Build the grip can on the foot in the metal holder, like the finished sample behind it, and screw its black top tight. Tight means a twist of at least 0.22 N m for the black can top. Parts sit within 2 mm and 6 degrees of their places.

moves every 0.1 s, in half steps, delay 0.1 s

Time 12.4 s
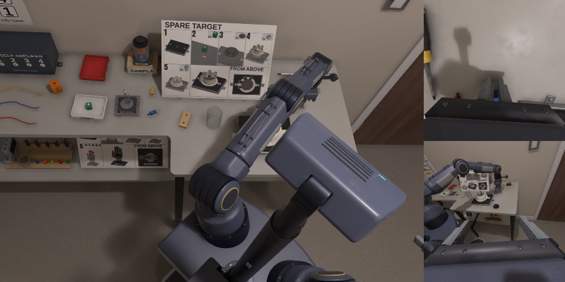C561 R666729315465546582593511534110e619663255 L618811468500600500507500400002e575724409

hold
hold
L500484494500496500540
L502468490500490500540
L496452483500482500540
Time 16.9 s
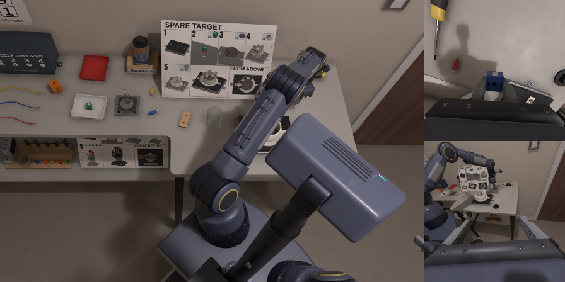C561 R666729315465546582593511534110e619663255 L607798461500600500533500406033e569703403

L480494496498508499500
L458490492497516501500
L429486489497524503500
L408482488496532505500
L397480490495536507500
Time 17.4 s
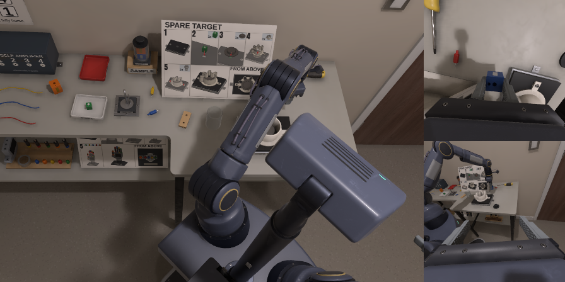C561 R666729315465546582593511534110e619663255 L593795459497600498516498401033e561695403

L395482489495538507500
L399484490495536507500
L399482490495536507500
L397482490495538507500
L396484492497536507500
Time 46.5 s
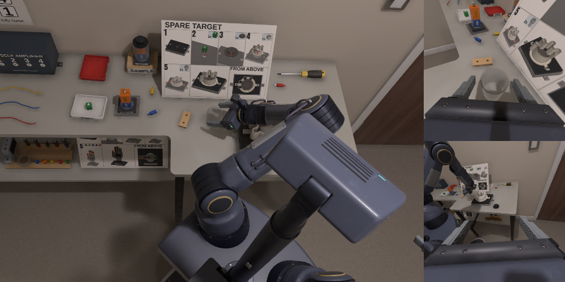C561 R666729315465546582593511534110e619663255 L528801440431563536546500589083e589700378

L493508502
hold
hold
L498498499500500500460
L498498499500500500460
L498500499500500500460
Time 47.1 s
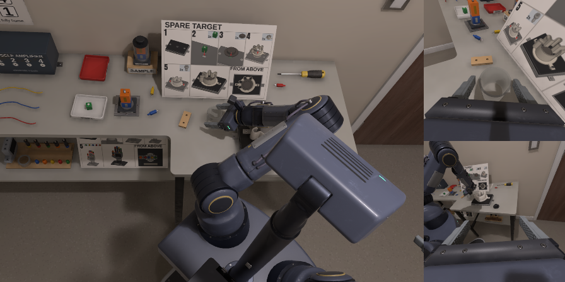C561 R666729315465546582593511534110e619663255 L528802440431563536546499589083e589701378

L498500499500500500460
L498500499500500500460
L498500499500500500490
L498500499500500500490
L498500499500500500490
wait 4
L498486499
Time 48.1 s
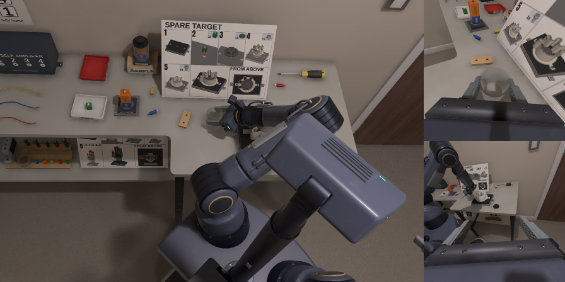C561 R666729315465546582593511534110e619663255 L528802440431563536546500589057e589701378

L498468499e490474487
L496452499
L498444499
L498452499
L498466499
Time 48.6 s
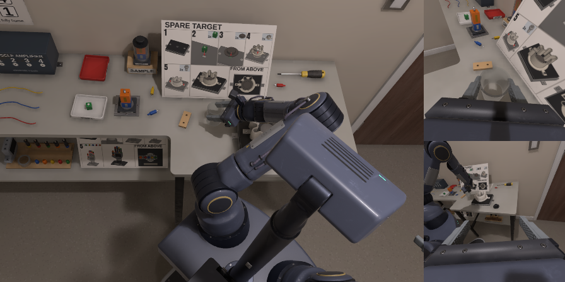C561 R666729315465546582593511534110e620663255 L528791440431563536546499589057e584691374

L498482499
L498494499
hold
hold
L480494503500502500500
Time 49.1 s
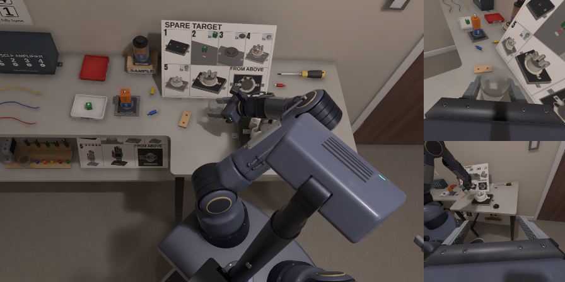C561 R666729315465546582593511534110e620663255 L527788440431563536546500589057e583689373

L458486507500506500500
L434476511501510498500
L418468513500514500500
L406462515500516500500
L404460516500516500500
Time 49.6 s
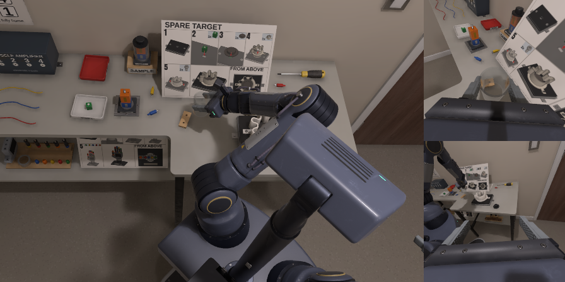C561 R666729315465546582593511534110e620663255 L507780444436563544556500583057e579686376

L404460514502516501500
L407460513502516501500
L408460516500516500500e500536549
L407460517500518500500e479530560
L405462519502518501500e461522566
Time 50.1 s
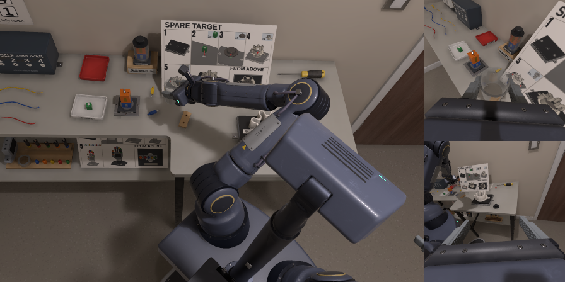C561 R666729315465546582593511534110e620663255 L481770448444563553569500573057e577693387

L405464517502516501500e442508565
L406464515502516501500
L406470515502516501500
L404492514500518500500
L409516514500518500500
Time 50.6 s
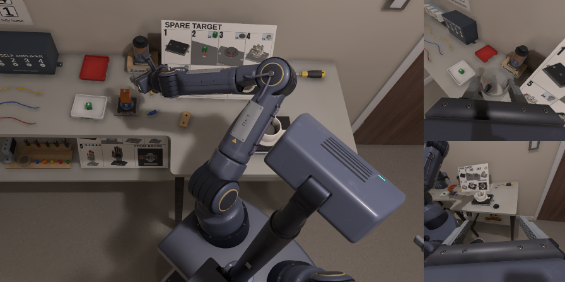C561 R666729315465546582593511534110e620663255 L458764453452563561579500562057e555693404

L423538511502516501500
L443548508502512501500
L466548504500508500500
L487538499
L497524497
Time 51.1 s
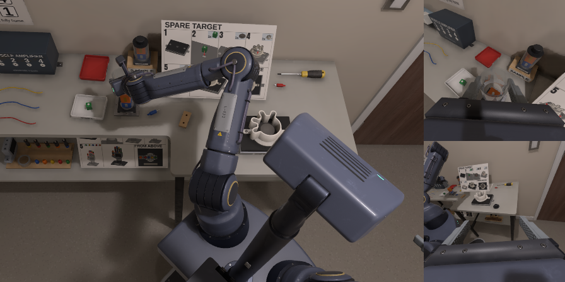C561 R666729315465546582593510534110e620663255 L444775455458563566584500554057e538703416

L501510498
L501506498
L501504498
L499502497
hold
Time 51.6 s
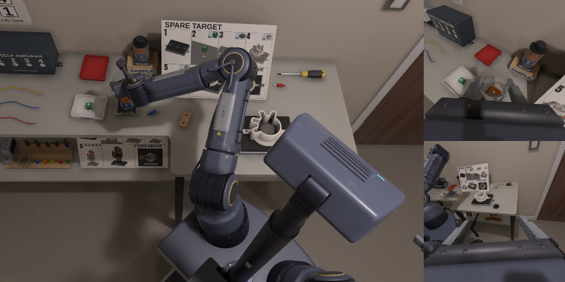C561 R666729315465546582593510534110e620663255 L444777455458563566584500554057e538704417

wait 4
L501498498
hold
L501498498
hold
hold
L501502496
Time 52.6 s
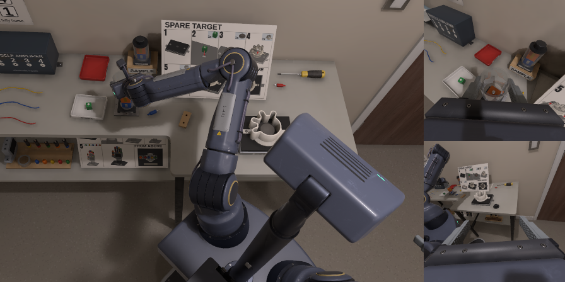C561 R666729315465546582593510534110e620663255 L444777455458563566584500554057e538704417

L501506496
L501506498
L501506498
L501506496
L500506496
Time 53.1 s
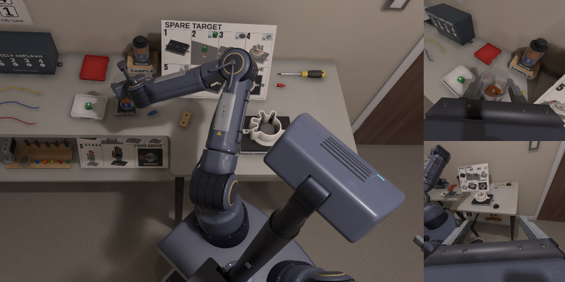C561 R666729315465546582593510534110e620663255 L445779455458563566584500554057e538706418

L499508497
L501510498
L501506498
L499502497
hold
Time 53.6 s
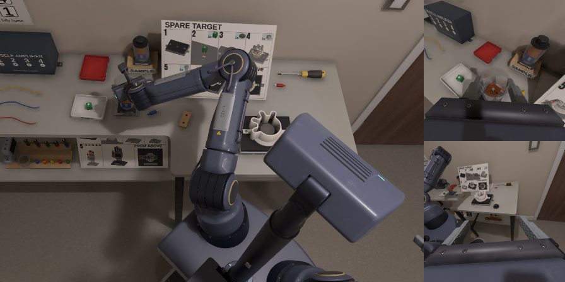C561 R666729315465546582593510534110e620663255 L445781455458563566584500554057e538707418

hold
L498514499
L496532499e498536516
L496544499
L501548498
L501546496
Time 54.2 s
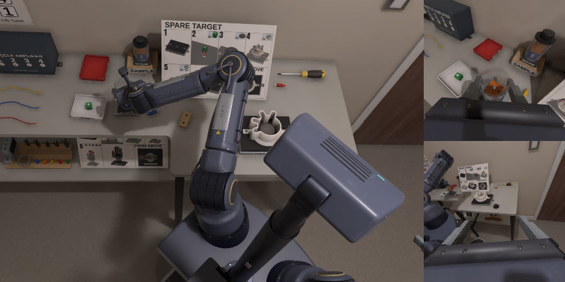C561 R666729315465546582593510534110e620663255 L445790455458563566584499554057e537716422

L501544496
L501532496
L501516498
L501512498
L499510497
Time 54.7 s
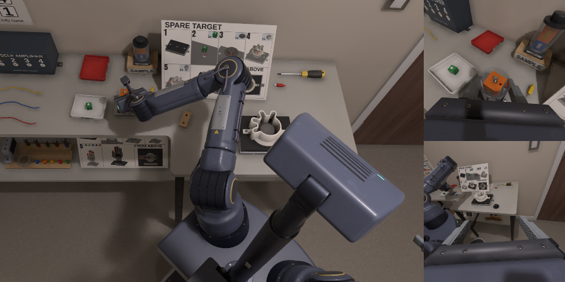C561 R666729315465546582593510534110e620663255 L445798455458562566584499554057e537723424

L499508497
hold
hold
L500506496498500499526
hold
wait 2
